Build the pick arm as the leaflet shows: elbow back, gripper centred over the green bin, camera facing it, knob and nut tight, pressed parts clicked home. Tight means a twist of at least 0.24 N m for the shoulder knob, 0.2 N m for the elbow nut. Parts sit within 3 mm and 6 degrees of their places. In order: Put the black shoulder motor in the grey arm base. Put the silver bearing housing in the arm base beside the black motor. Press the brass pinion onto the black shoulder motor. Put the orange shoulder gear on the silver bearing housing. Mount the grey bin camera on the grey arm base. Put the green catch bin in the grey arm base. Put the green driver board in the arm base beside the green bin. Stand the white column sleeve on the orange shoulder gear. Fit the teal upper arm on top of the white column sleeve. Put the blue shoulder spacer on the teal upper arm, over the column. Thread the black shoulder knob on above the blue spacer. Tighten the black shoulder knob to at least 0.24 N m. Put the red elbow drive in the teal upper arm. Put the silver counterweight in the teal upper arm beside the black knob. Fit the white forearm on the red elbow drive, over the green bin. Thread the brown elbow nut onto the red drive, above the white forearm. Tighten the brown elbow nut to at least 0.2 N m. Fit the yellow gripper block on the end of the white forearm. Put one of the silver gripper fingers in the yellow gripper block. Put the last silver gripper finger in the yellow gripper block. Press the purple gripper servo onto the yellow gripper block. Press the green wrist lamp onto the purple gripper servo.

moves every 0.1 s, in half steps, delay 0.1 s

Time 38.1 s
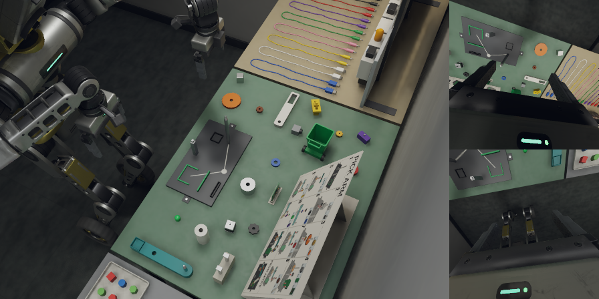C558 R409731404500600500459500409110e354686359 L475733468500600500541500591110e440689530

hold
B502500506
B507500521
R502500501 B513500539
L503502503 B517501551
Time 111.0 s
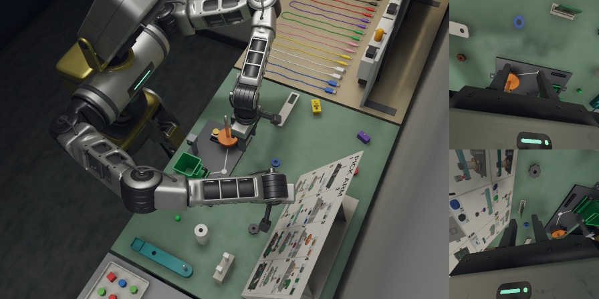C558 R514769376502595531400500507031e442704352 L501777428500600500452500412056e515704494

R513528541479526502500 L589496572
R512528542481528505500 L584496578
R510528542481528505500 L580498581
R510530542481528505500 L575498579
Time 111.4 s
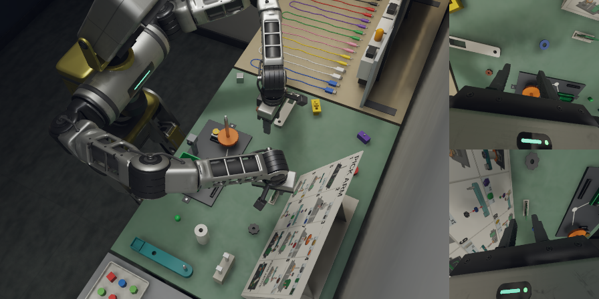C558 R517775384504599516404500527031e446701358 L520776443500600500452500412056e514705511

R508534541482526507500 L566502573
R508546536483524508500 L546514551
R506554531487520505500e531536540 L524524526
R505550518492512503500 L509518508
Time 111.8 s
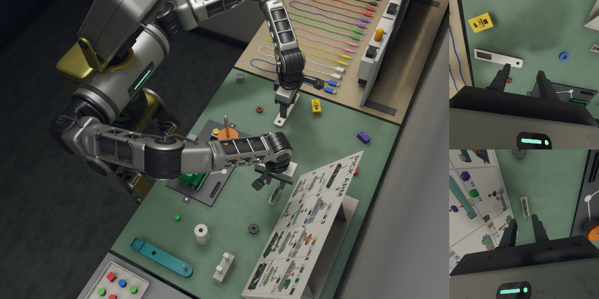C558 R518784393501600502410500544031e453702369 L532778456500600500452500412056e511707523

R501536507
R499520502
R499506502500500500500
hold
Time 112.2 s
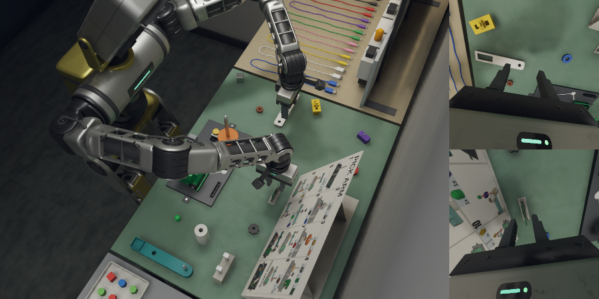C558 R519790394500600500412500547031e456707372 L533779457500600500452500412056e511708524

hold
hold
R500516500
R501534503
R501544503
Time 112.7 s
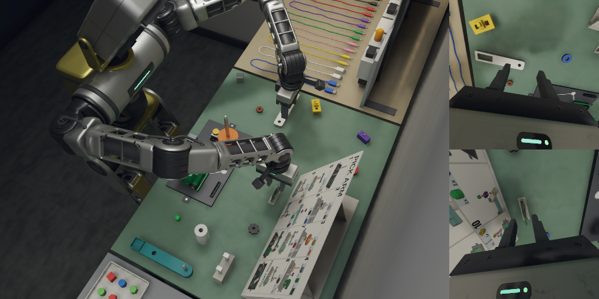C558 R519791394500600500412500548031e456708372 L533779457500600500452500412056e511708524

R502540501
R500530500e501526498
R500522500e498524495
Re499514497 Le500498500
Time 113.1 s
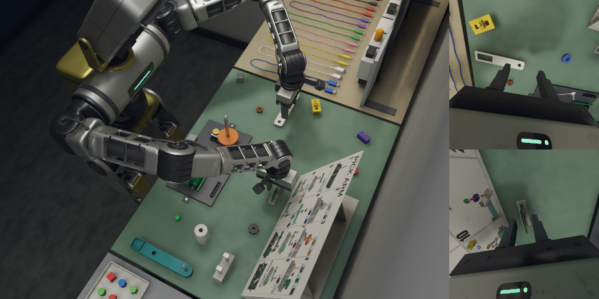C558 R519800395500600500412500547031e457714373 L533779457500600500452500412056e511708524

R500504500
hold
R500502500500500500469 L500502500
R500500500
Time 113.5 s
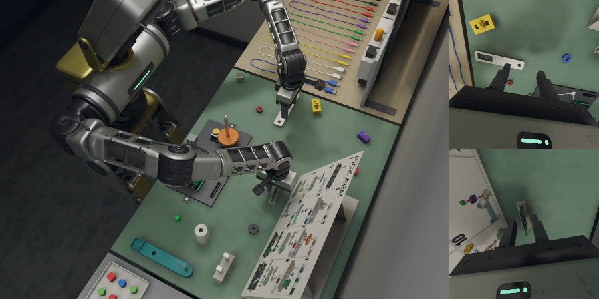C558 R519801395500600500412500547031e457716373 L533779457500600500452500412056e511708524

hold
hold
hold
hold
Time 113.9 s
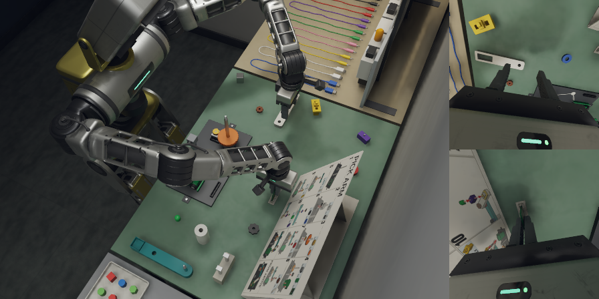C558 R519801395500600500412500547005e457716373 L533779457500600500453500412056e511708524

R498476499
R491454500
R459450504
R421466507
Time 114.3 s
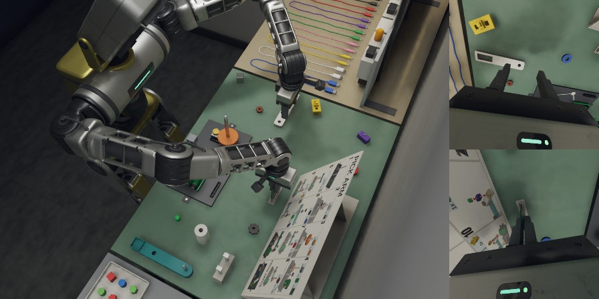C558 R517795395500600500412500547005e456712371 L533779457500600500452500412056e511708524

R399482506
R389492508
R387498509
R387500509
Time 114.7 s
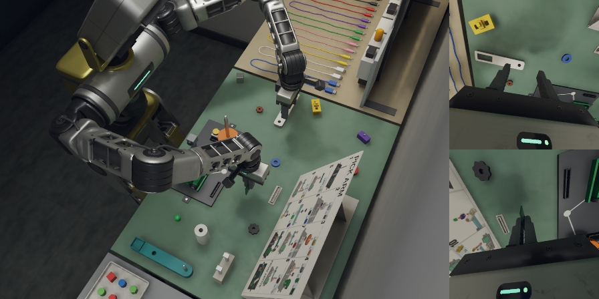C558 R496791397501600500412501547005e448700361 L533779457500600500452500412056e511708524

R392498512e461480463
R404500515
R433512512
R466522507e498516490
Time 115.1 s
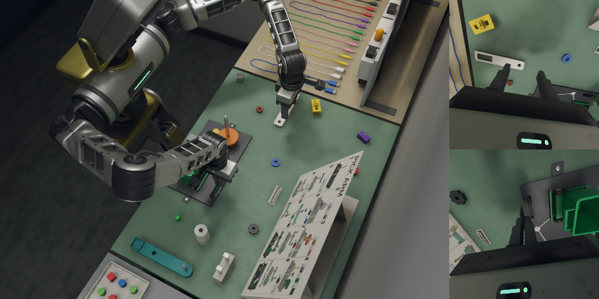C558 R477791399501600500412500547005e440694353 L533779457500600500452500412056e511708524

R488518503
R496508500
R500500500500498500500
hold
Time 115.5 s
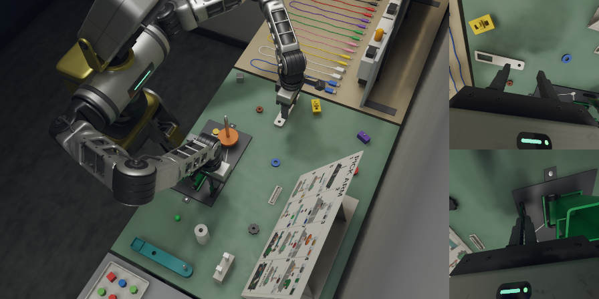C558 R472794400500600500412500547005e439696352 L533779457500600500452500412056e511708524

hold
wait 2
R502506501
R502510501
R500512500
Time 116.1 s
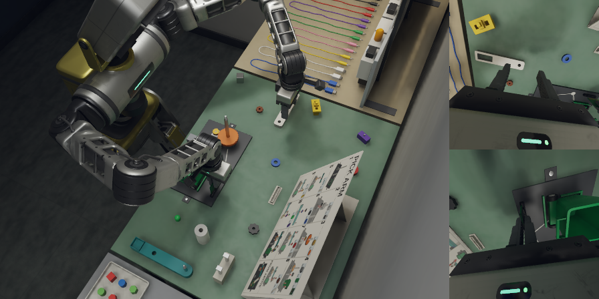C558 R472794400500600500412500547005e440696352 L533779457500600500452500412056e511708524

R500512500
R499512502
R500512500e500518491
R500512500e499526488
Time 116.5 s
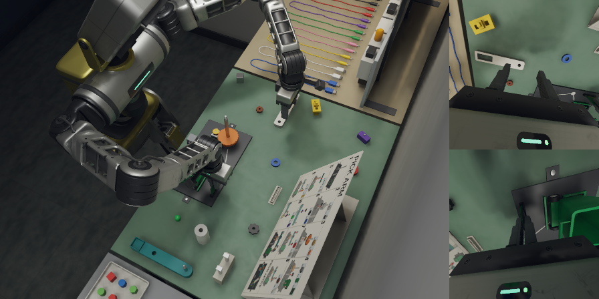C558 R472797400500600500412500547005e441698353 L533779457500600500452500412056e511708524

R500514500e500524491
Re499514493
hold
R500502500
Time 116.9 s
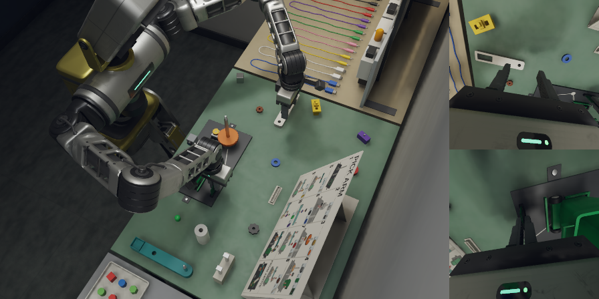C558 R472799400500600500412500547005e440702351 L533779457500600500452500412056e511708524

hold
R500502500500500500513
hold
hold
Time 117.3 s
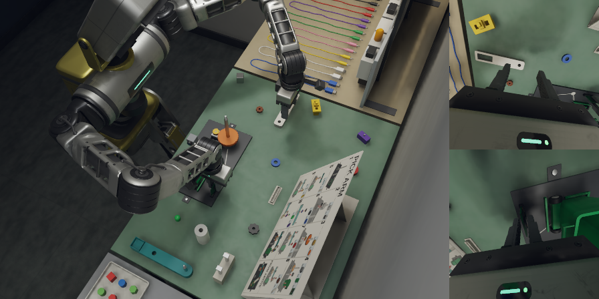C558 R472799400500600500412500547018e440702351 L533779457500600500453500412056e511708524

hold
hold
hold
R500478500
R500454496500498500507
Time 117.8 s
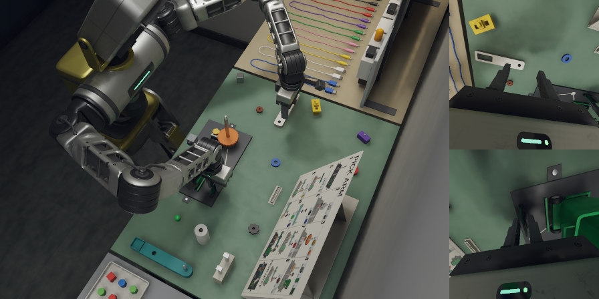C558 R472799400500600500412500547018e441703351 L533779457500600500452500412056e511708524

R495436476500496500500
R489434451500492500517
R483450425500486500500
R479472408500482500513
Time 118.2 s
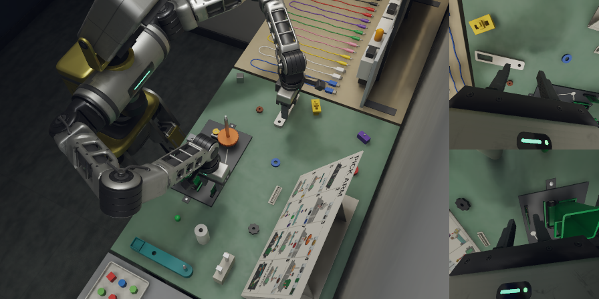C558 R471786393500600500410500543036e433696346 L533779457500600500452500412056e511708524

R477482398500482500500e410514445
R476484396500482500510e408520451
R477486403499482502500e416528459
R479492412499482502500e427534468
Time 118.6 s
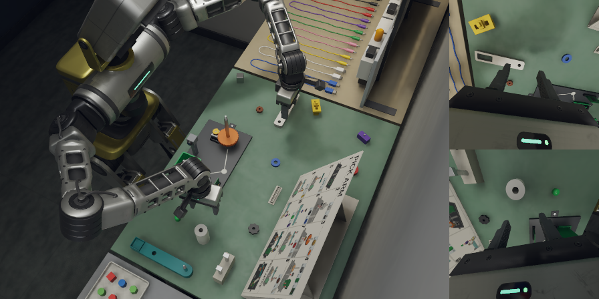C558 R466782374501600501405500532059e414697335 L533779457500600500452500412056e511708524

R487506440499488502500
R492520468498494499500
R499516488
R501506498500500500503
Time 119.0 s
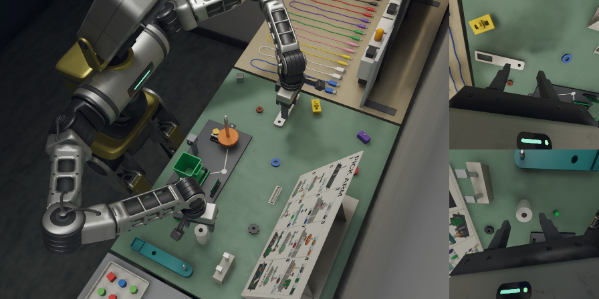C558 R463783361500600500403500523059e403703330 L533779457500600500453500412056e511708524

hold
R500500500
hold
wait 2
R500518500
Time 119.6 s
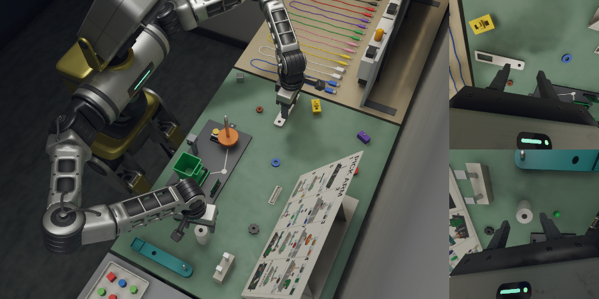C558 R463784361500600500403500523062e403703330 L533779457500600500453500412056e511708524

R499536502
R499546502
R500542500
R500534500e507524499
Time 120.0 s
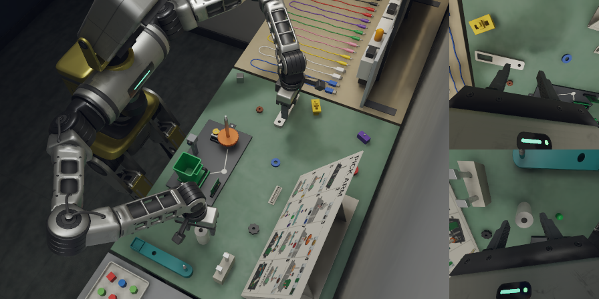C558 R463790361500600500403500523062e405706330 L533779457500600500452500412056e511708524

R500524500e501522498
Re499516497 Le499500502
hold
R500500500
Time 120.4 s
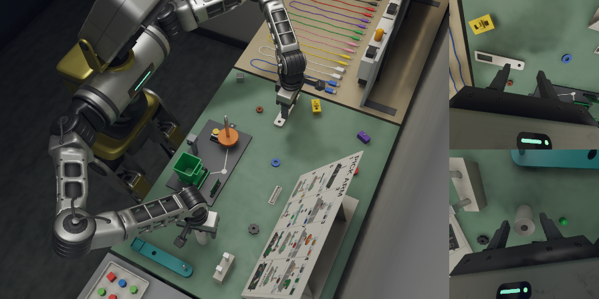C558 R463796361500600500403500523062e405710329 L533779457500600500452500412056e511708524

R500502500500500500460
R500500500500500500460
R500498500500500500460
R500500500500500500490
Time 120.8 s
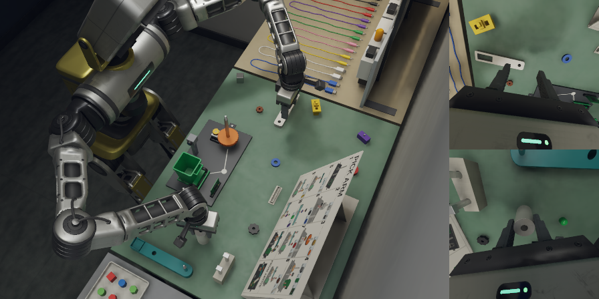C558 R463796361500600500403500523038e405710329 L533779457500600500453500412056e511708524

R500500500500500500490
R500500500500500500490
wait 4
R501476503
R502450505500498500500
R505426519
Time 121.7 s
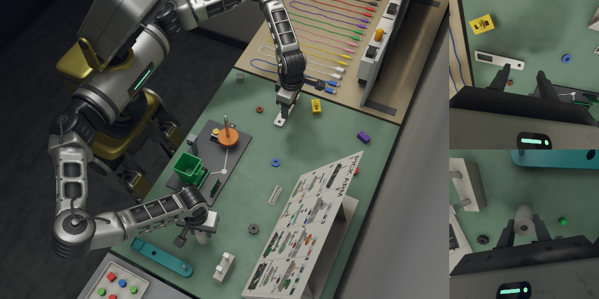C558 R463795361500600500403500523037e405710329 L533779457500600500452500412056e511708524

R509418539500496500500
R517424566500494500500
R522440584499492502500e555460524
R524452594499490502500e570458535
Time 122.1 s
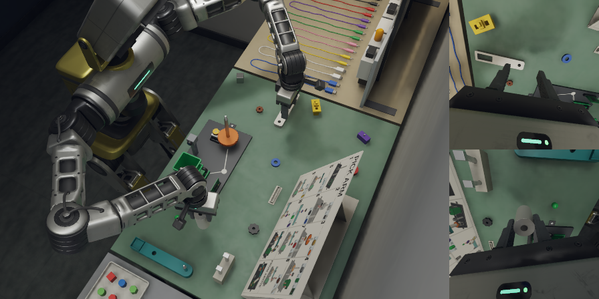C558 R465778369501600500402500520037e407703331 L533779457500600500452500412056e511708524

R525458598500490500500
R524458600503492499500
R524458600503492499500
R524460600500490500500
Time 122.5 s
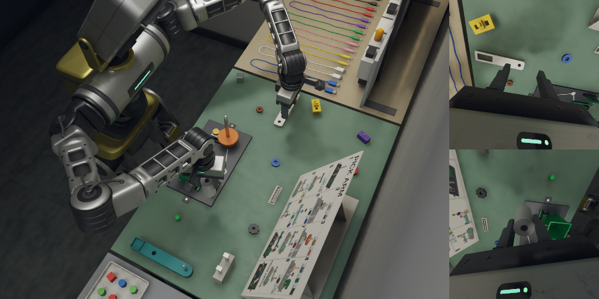C558 R470769387500600500401500514037e422695339 L533779457500600500453500412056e511708524

R526460601500490500500
R526460601502490501500e562470569
R525460598502490501500
R525460598501490498500
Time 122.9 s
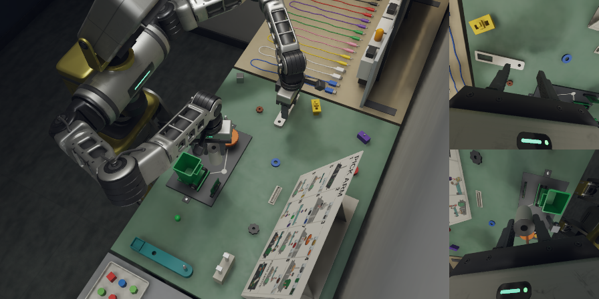C558 R475761408500600500400500508037e436689352 L533779457500600500452500412056e511708524

R525460598501492498500
R524462594500492500500
R522468584500492500500
R515490561
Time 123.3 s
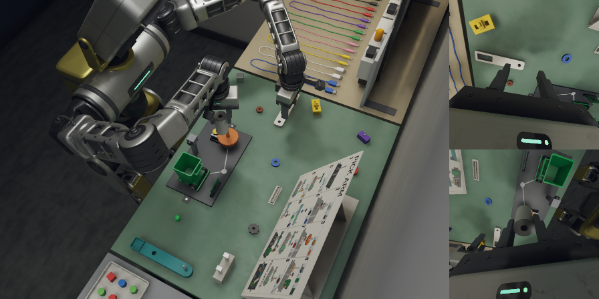C558 R480752429500600500400500501037e447685369 L533779457500600500452500412056e511708524

R507512534503496499500
hold
R502506501
hold
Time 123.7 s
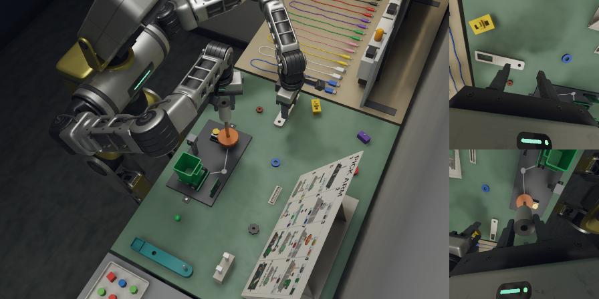C558 R483751440500600501400500497037e451686376 L533779457500600500452500412056e511708524

hold
hold
R499504508
R499510517
R500510520
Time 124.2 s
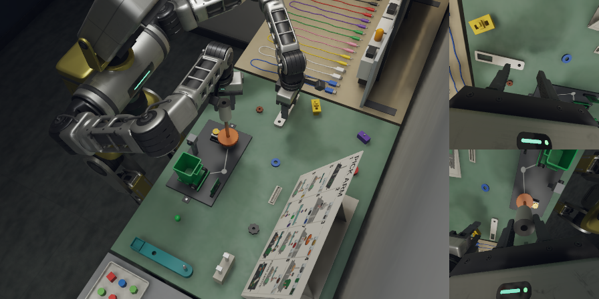C558 R483752441500600501400500497037e451686376 L533779457500600500452500412056e511708524

R501508513
R499512506
R499518502
R500524500
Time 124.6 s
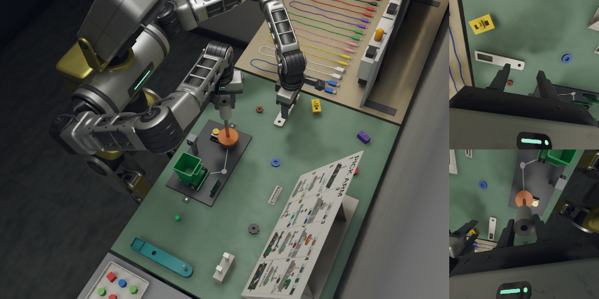C558 R483754444500600501400500497037e452687379 L533779457500600500453500412056e511708524

R500530500
R500538500e506508507
R500548500e508514506
R500566500
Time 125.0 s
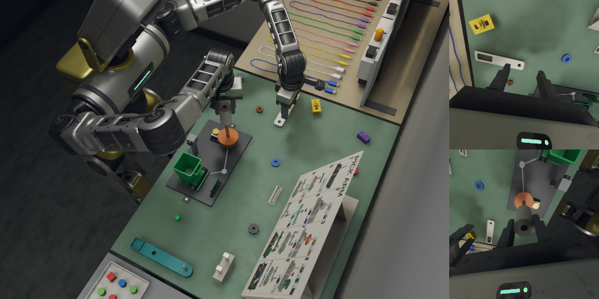C558 R483762444500600501400500497037e453689379 L533779457500600500452500412056e511708524

R500580500
R502578501
R502566501
R502546501
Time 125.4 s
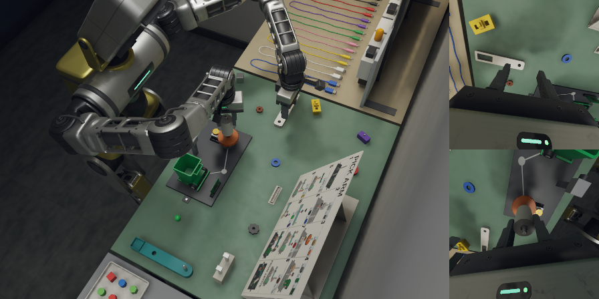C558 R483777444500600501400500497037e457697380 L533779457500600500452500412056e511708524

R502528501
R500514500
hold
hold
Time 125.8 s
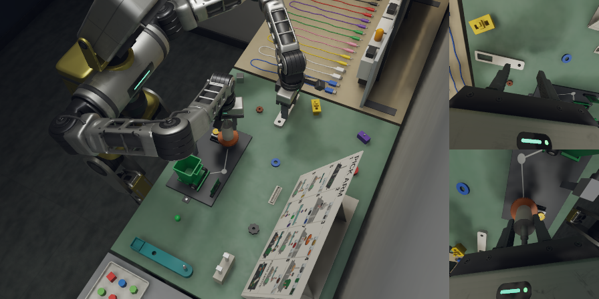C558 R483783444500600501400500497037e458700381 L533779457500600500452500412056e511708524

R502502501500500500513
hold
hold
hold
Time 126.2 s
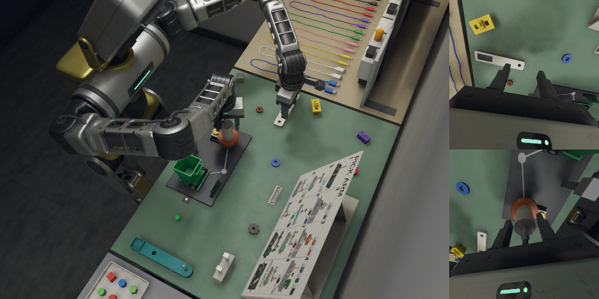C558 R483783444500600501400500497050e458701381 L533779457500600500452500412056e511708524

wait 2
R498476499
R498454495
R495450467500492500500
R491462435500482500504
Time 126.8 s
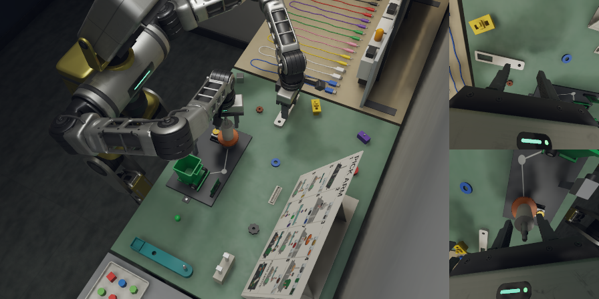C558 R483778443500600501400500497050e457698380 L533779457500600500452500412056e511708524

R489482410500474500500
R487500396500470500500
R485508391497468501500e449500417
R482508392497468501504e444502423
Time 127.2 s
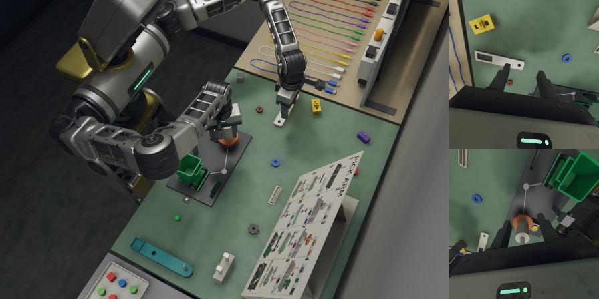C558 R481774426500600501402501480054e449696365 L533779457500600500452500412056e511708524

R479508393500468500500e437506424
R475510393500470500500
R470510395500470500500
R462510398497470501500
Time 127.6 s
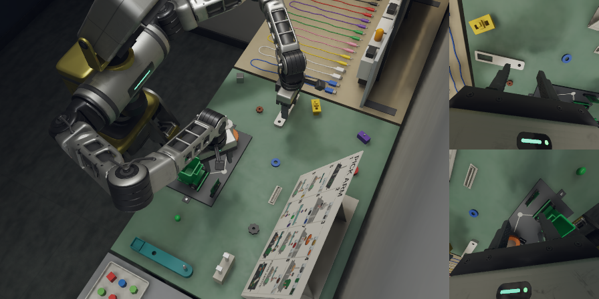C558 R476775403501600501409501458058e435697348 L533779457500600500452500412056e511708524

R456508402497470501500
R450508404499470502500
R446508404500472500500e399512456
R441508406500472500500e393512464
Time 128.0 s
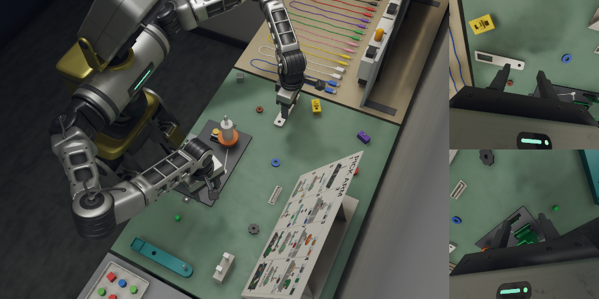C558 R467777382500600501421500439058e417701335 L533779457500600500452500412056e511708524

R438506412498472499500
R436506413497472501500
R436508413499474502500
R435510415499474502500
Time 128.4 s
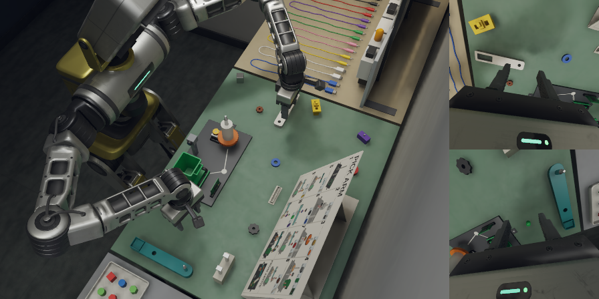C558 R454779362501600500435501424058e393705328 L533779457500600500453500412056e511708524

R439514419500474500500
R446520428498478499500
R464528453497486501500
R483532479
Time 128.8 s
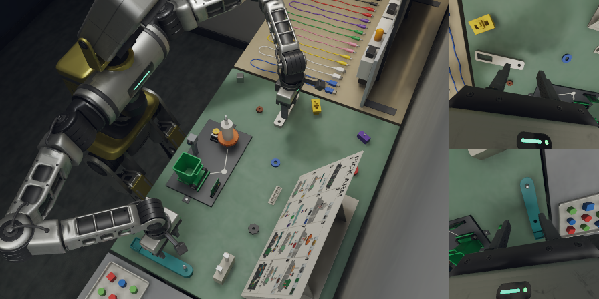C558 R442781347501600501448501414058e372713329 L533779457500600500452500412056e511708524

R498520495499498502500
R501506498
hold
R500500500
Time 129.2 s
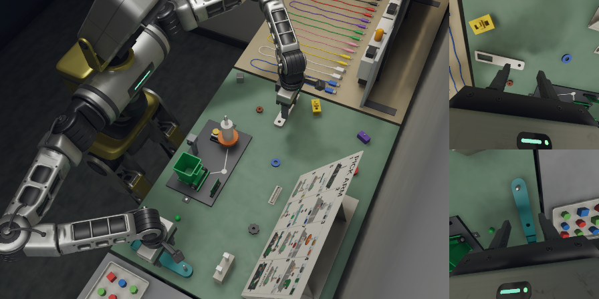C558 R439786343500600500452500412058e370714329 L533779457500600500453500412056e511708524

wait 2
R500520500
R500542500
R500556500
R500558500e513518495
